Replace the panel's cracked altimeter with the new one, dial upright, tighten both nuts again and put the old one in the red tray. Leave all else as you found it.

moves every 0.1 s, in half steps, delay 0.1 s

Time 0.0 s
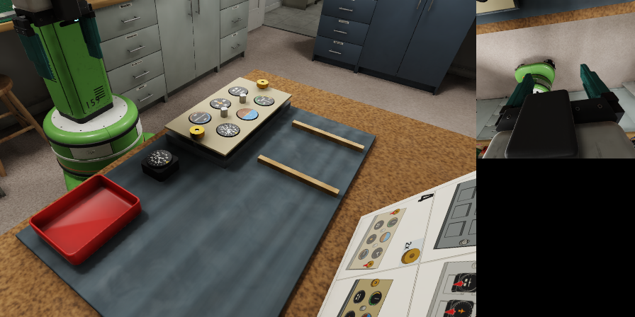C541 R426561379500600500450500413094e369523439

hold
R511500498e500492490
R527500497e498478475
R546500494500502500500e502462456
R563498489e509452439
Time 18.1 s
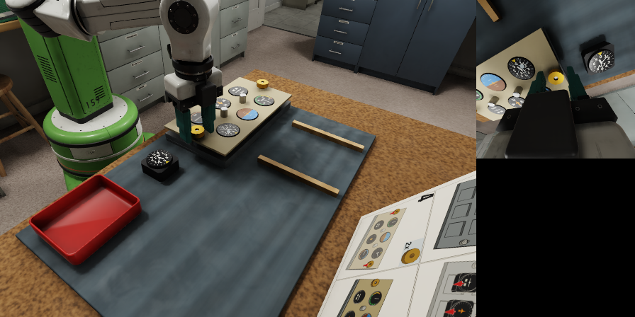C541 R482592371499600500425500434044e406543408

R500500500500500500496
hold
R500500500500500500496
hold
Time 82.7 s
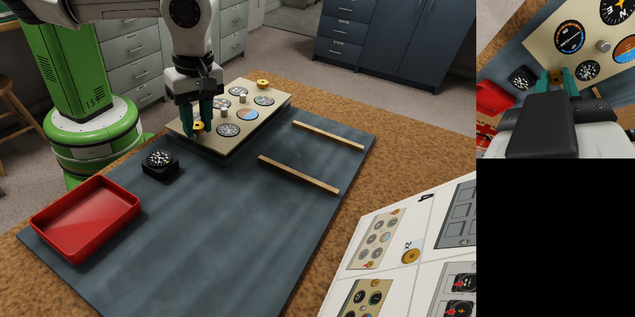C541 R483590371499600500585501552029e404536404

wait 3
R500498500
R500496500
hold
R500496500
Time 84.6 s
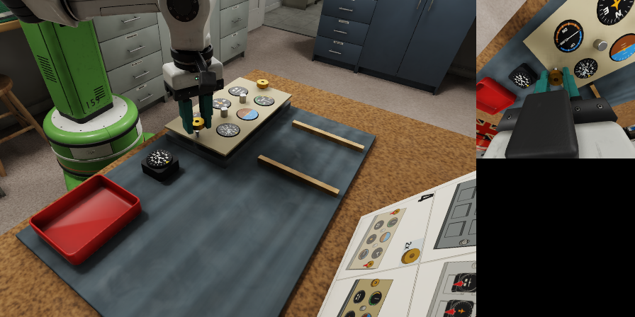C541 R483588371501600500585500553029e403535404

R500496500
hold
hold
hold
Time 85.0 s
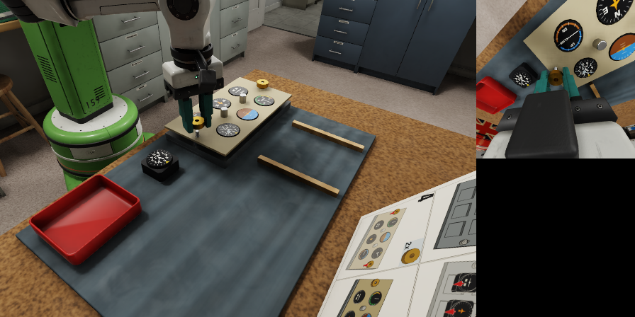C541 R483587371501600500585500553029e403535403

R498496489500508500500
R496494477500516500500
R495490462500526500500
R496490455500532500500
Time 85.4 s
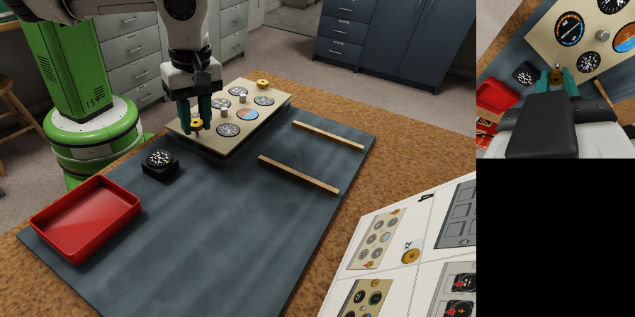C541 R483587367501600500589500546029e404535403

R495496450500536500500
R497504449498536500500
R497510449498536500500
R497510449500536500500
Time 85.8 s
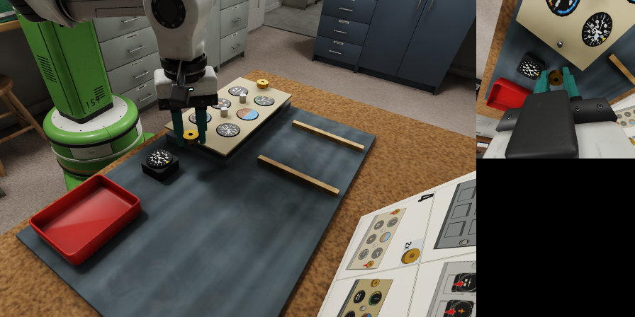C541 R482587356501600500598499521029e407534402

R493510450500536500500e520490489
R495510450498536502500
R495510448498536500500
R497512449500536500500
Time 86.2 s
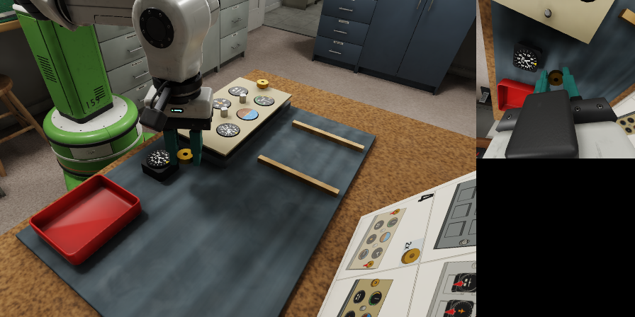C541 R481589345500600500600500494029e412532400

R495512448500536500500
R497518451498534500500
R498528453498532500500
R500536457498530500500
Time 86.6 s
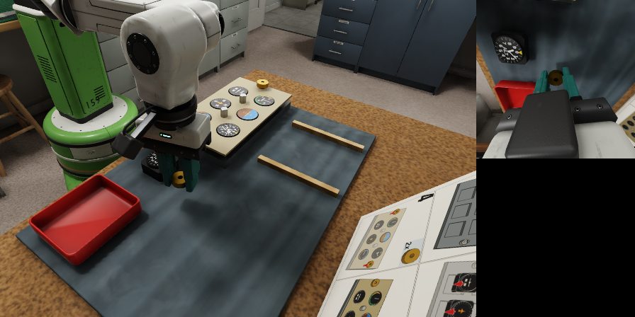C541 R480593334500600500595500468029e420531398

R498534465498524500500
R496526475500516500500
R498512487500510500500
R501502496
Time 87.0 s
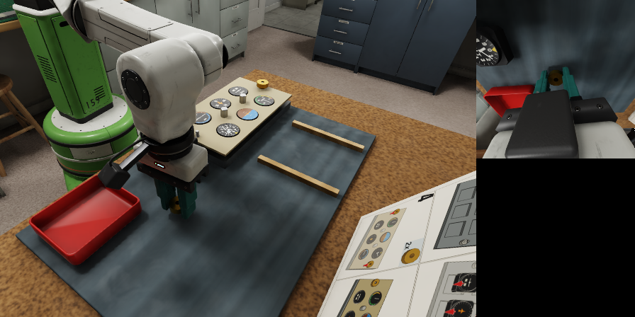C541 R479600328500600500588500453029e428531397

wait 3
R500500502
R500502502
R500504500
R500504500
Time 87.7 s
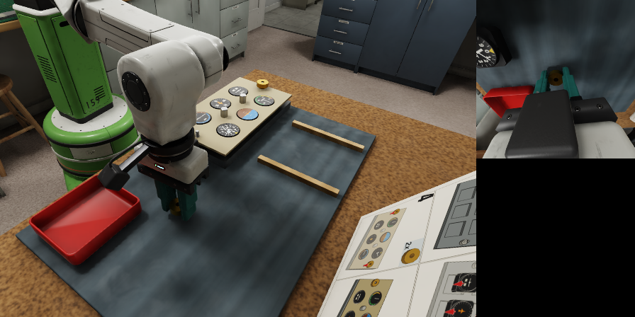C541 R479600328500600500588500452029e429531397

R500502500
R500502500
R500504500
hold
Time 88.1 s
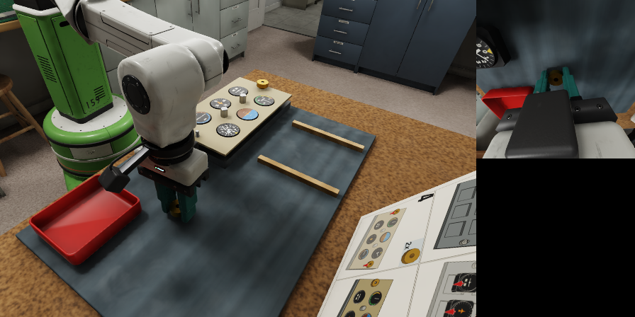C541 R479601328500600500588500452029e429531397

R500504502
hold
R500504500
hold
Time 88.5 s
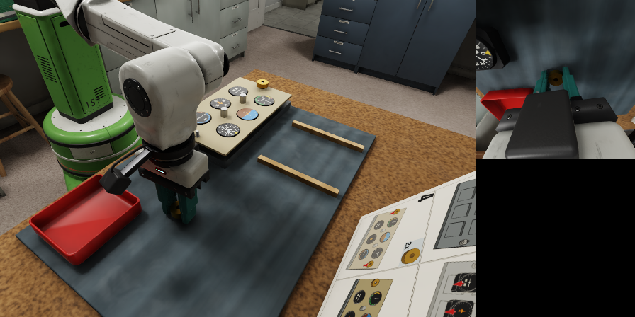C541 R479602328500600500588500452029e429532397

R500504500
hold
R500502500
R500500500
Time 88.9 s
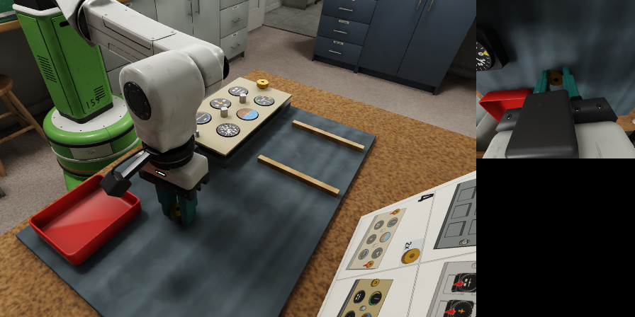C541 R479603328500600500588500452029e430532398

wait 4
R500502502
hold
R500498500
hold
hold
hold
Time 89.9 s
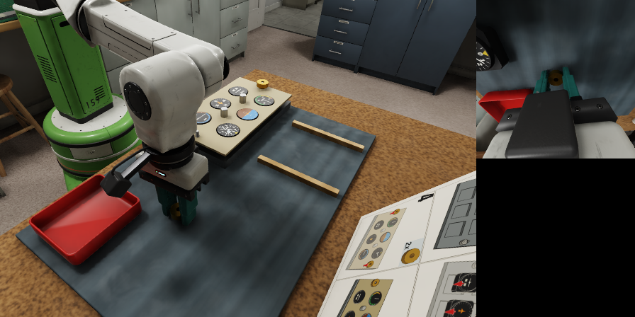C541 R479603328500600500588500452029e430532398

hold
hold
R500500502500500500514
hold
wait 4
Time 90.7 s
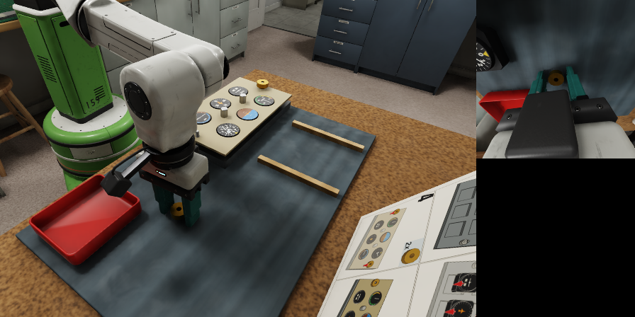C541 R479603328500600500588500452043e430532398

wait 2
R500482500
R502464502
R505450517500508500500
R511448539500516500500
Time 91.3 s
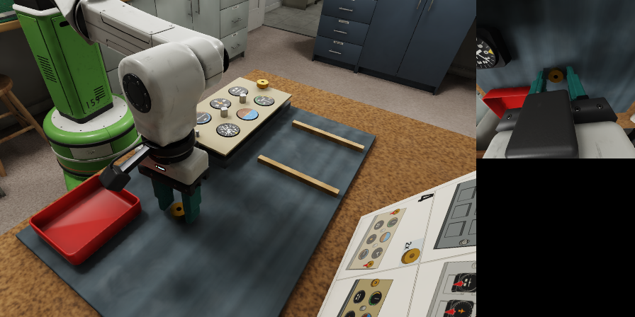C541 R479599328500600499588500452043e428531397

R518452556500522502500
R521456565502524502500
R524458569502526500500
R524462569502528500500e484518511
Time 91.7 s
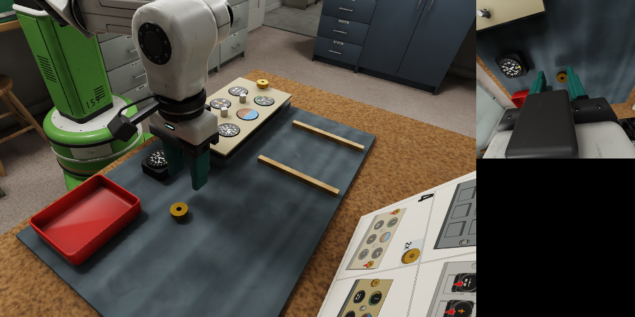C541 R483589339499600499580500440043e422534399

R527474572502530500500e486514510
R531488575502532500500e487506506
R533498577502534500500e486498501
R531500577500534500500e487488496
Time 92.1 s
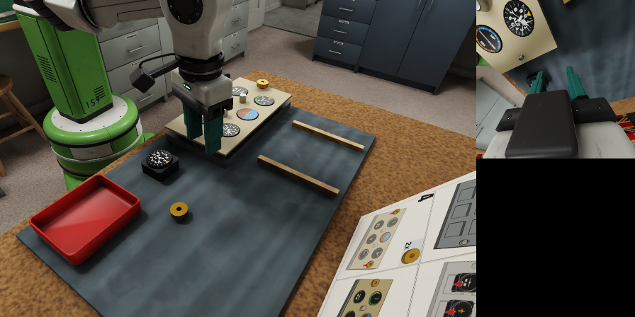C541 R489583354500600499565500424043e418537401

R533500577500532500500e489484494
R531500577502532500500e494480491
R530500579502534500500e498478487
R530500579502534500500e505490493
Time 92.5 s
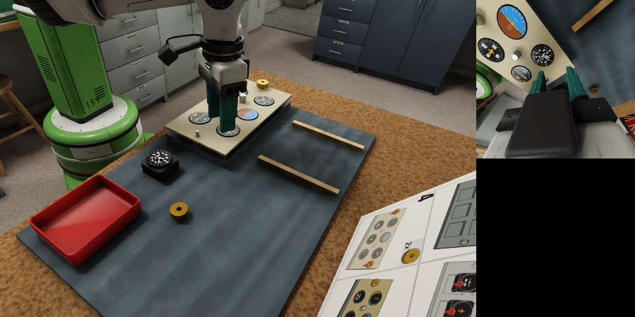C541 R496583370499600499544500410043e416534400

R531500577502534500500e513502498
R531502577502532498500e517498497
R533500577500532498500e519494495
R533498577500534500500e524486490
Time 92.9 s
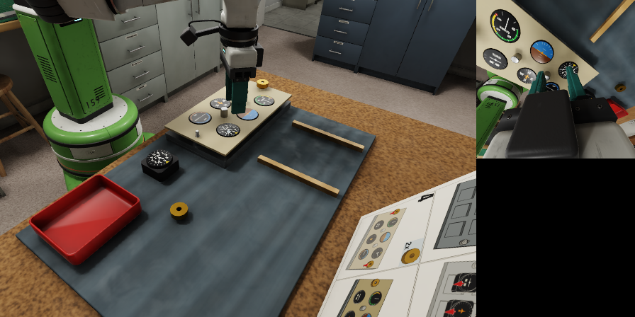C541 R502583387499600500521500402043e418533399

R531500577500534500500e531498496
R531500577502532500500e534512502
R530500579502532500500e537502499
R531502577500532500500e541498497
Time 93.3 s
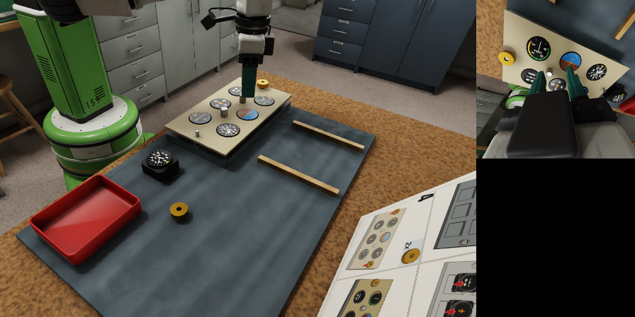C541 R509583404499600500496500400043e424533398

R531506575500530500500e544512506
R529514572502526500500e544510506
R526514560500520500500e537494499
R519512542500512500500e529494499
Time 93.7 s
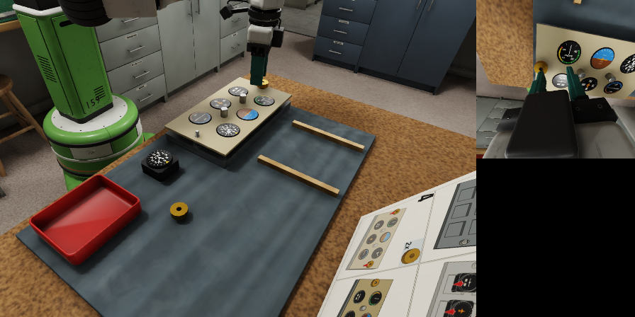C541 R516585420499600500474500403043e433534398

R508508522e514502503
R503502507500502498500e502502500
hold
hold
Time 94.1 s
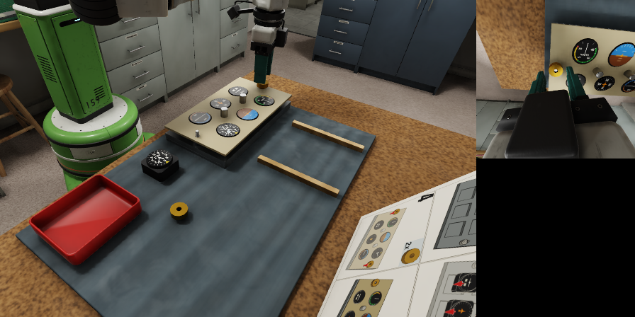C541 R518587426499600500469500405043e437533398

hold
R500504500
R500508500
R500512500
R500516500
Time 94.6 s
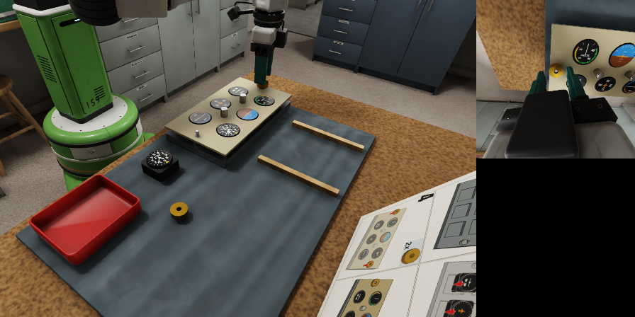C541 R518587426500600500469500405043e437534399

R500518500
R500518498
R500514500
R500510500
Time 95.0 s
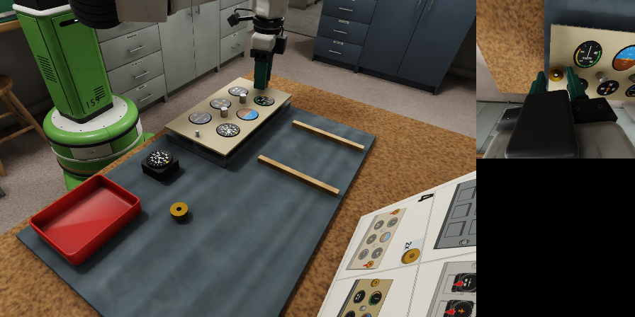C541 R518591426500600500469500405043e437535399

hold
hold
R500500500
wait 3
R500498500500500500460
R502498500500500500460
R502500500500500500460
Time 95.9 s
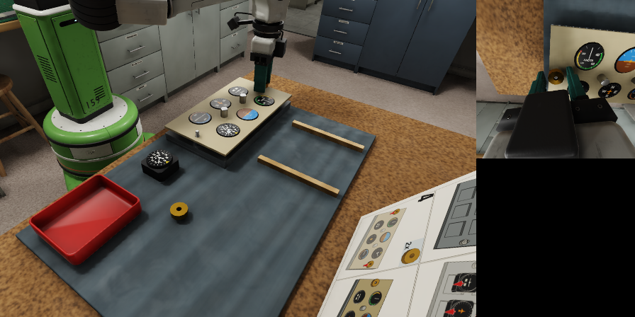C541 R518593426500600500469500405043e437536400

R500500500
R500500500500500500467
hold
hold
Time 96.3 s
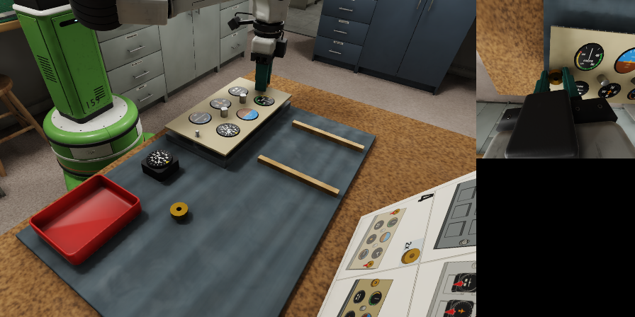C541 R519593426500600500469500405028e437536400

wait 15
R500498500500490500500
R500498500500474500500
R500498500500462500500
R500498500500458500500
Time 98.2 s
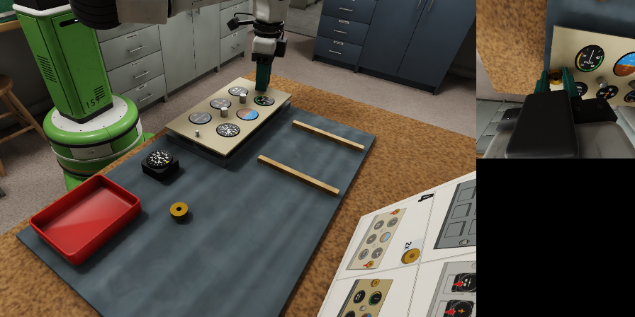C541 R519593425500600500477500403028e437535399

R500498500500458500500
R500498500500458500500
R500498500500458500500
R500498500500458500500
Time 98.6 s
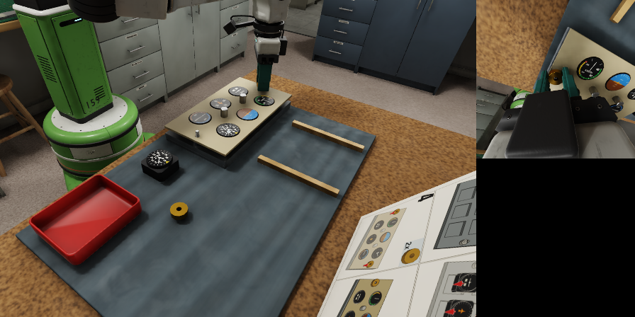C541 R519593425500600500508500400028e438531397

R500498500500460500500
R500498500500460500500
R498498500500458500500
R498498500500458500500
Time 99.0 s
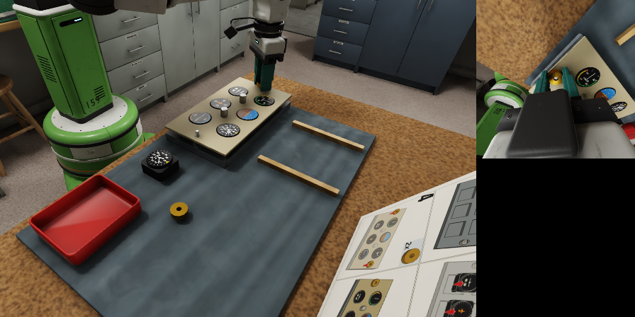C541 R519593425500600500538500407028e439528396

R500498500500460500500
R500498500500462500500
R500498500500476500500
hold
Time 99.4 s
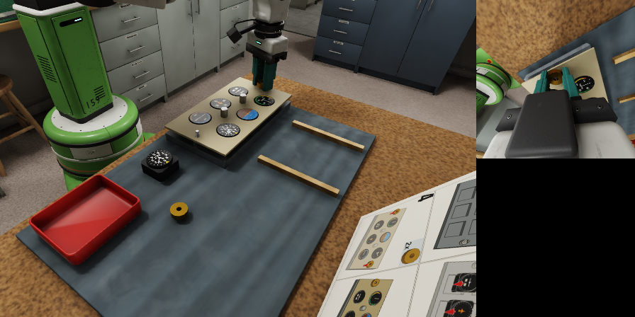C541 R519593425500600500564500423028e439524395

hold
R500500500500492500500
R500498500500454500500
R500498500500414500500
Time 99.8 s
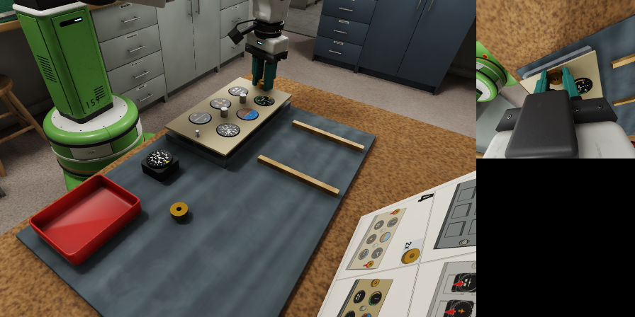C541 R519593425500600500568500427028e440523394

R500498500500394500500
R500498500500388500500
R498498500500388500500
R498498500500388500500
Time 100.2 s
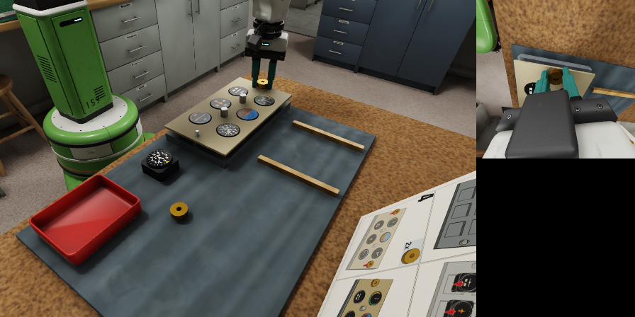C541 R519593425500600500599500490028e442515392

R500498500500388500500
R500498502500390500500
R500498502500390500500
R500498502500388500500
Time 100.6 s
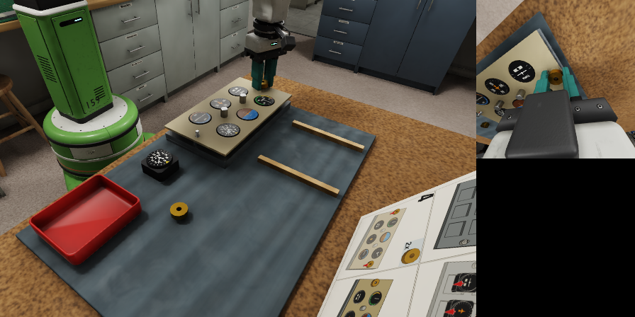C541 R519593425500600500575500566028e445507391

R500498500500388500500
R500500500502388500500
R500500500502388500500
R500500500500414500500
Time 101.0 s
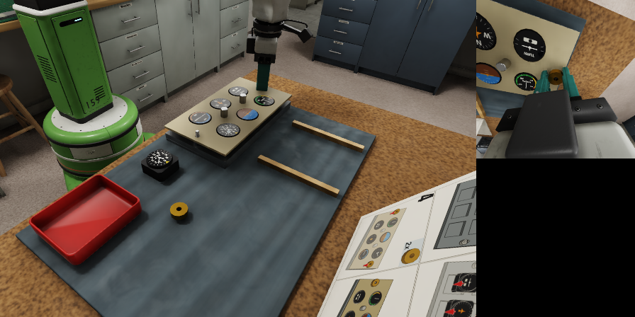C541 R519592425500600500502500600028e449499390

R500500502500458500500
hold
hold
R500496500
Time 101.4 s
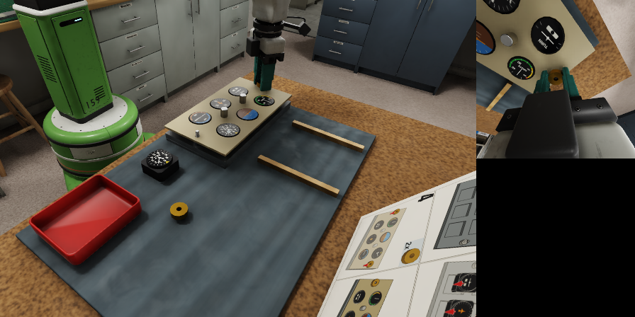C541 R519592426500600500463500593028e450496390

hold
hold
R500500500500500500516
hold
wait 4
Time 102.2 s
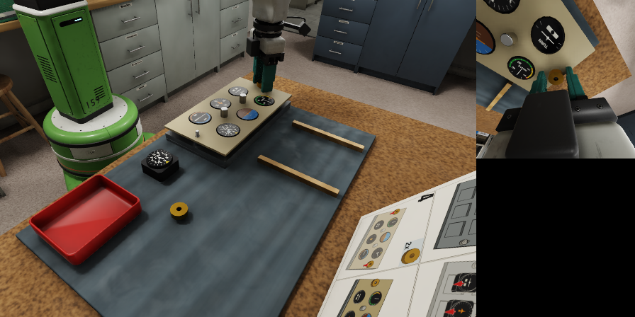C541 R519593426500600500463500593044e450496390

hold
hold
R500498500500520500500
R500498502500564500500
R500500502500596500500
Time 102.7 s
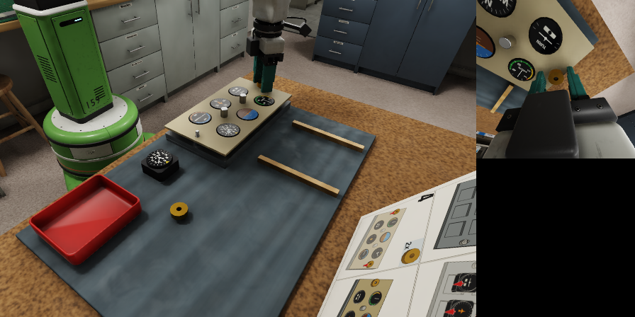C541 R519592426500600500474500597044e450496390

R500500500500608500500
R498500498500610502500
R498498498500610502500
R500500500500610500500
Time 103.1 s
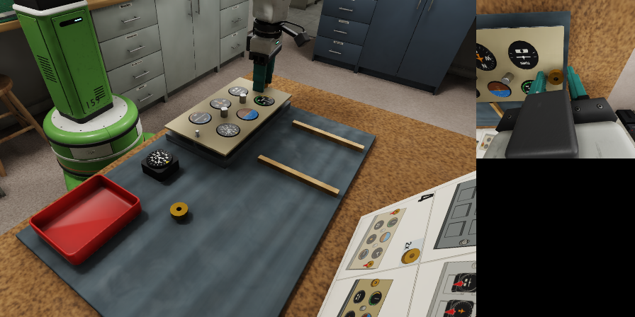C541 R519592425499600500551500586044e446505390

R500500502498610500500
R500500500498610502500
R500500500500608502500
R500500500500608500500
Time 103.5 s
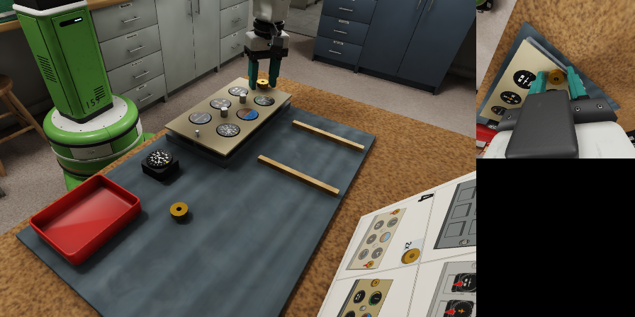C541 R519592425499600500598501521044e442514392

R500498500500610500500
R500498500500610500500
R502500500500610500500
R500500500500610502500
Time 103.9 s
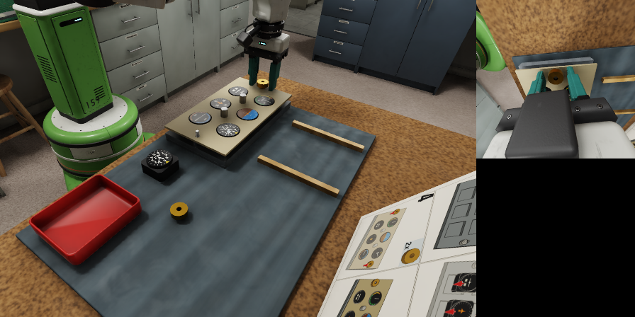C541 R519592425500600501583501444044e439525395

R500500500500602502500
R500500500500564500500
R500500500500524500500
hold
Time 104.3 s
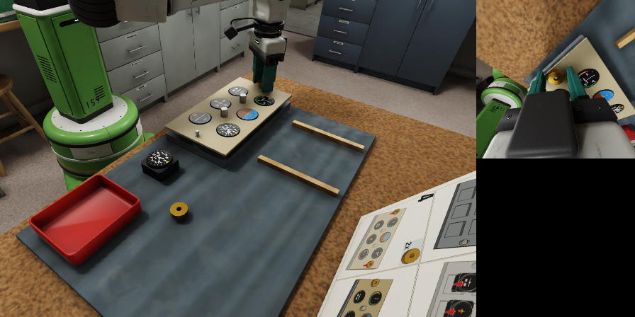C541 R519592425500600501537501407044e437534399

R500500502
hold
hold
hold
R500500500500500500492
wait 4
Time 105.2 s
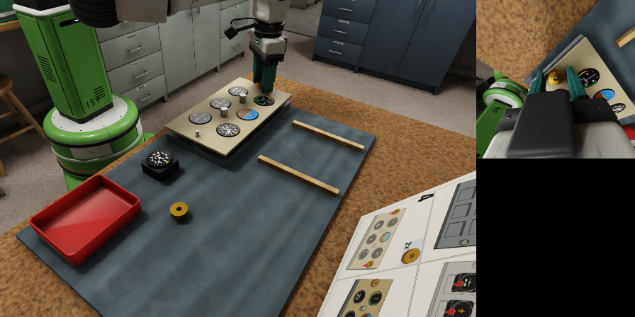C541 R519593425500600501537501407044e437534399

R500498500500500500492
hold
R500498500498500500492
hold
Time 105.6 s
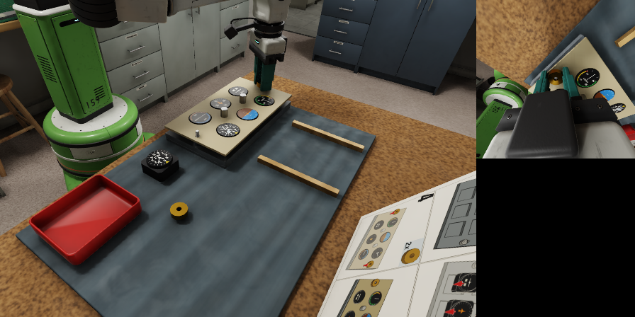C541 R519592425500600501537501407029e437534399

hold
hold
R500498500500500500500
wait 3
R500498502500476500500
R500498502500434500500
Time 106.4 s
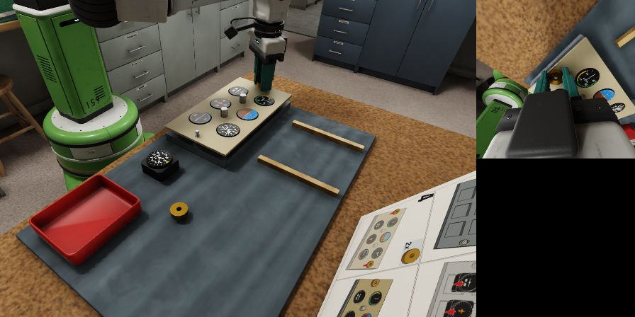C541 R519592425500600501538501408028e437534399

R500498502500404500500
R500498500500396500500
R500498500500396500500
R500498500500394500500
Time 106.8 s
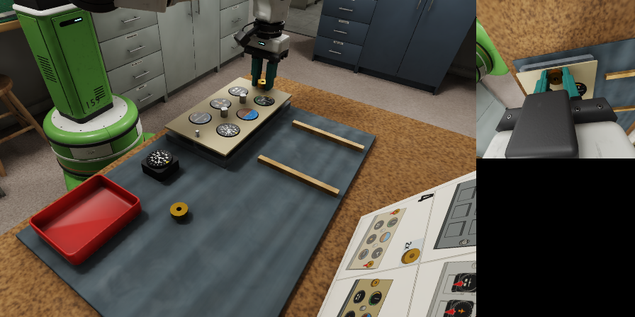C541 R519592425499600500588501453028e439527396

R500498500500394500500
R500498502500394500500
R500498502502394500500
R500498500502394500500
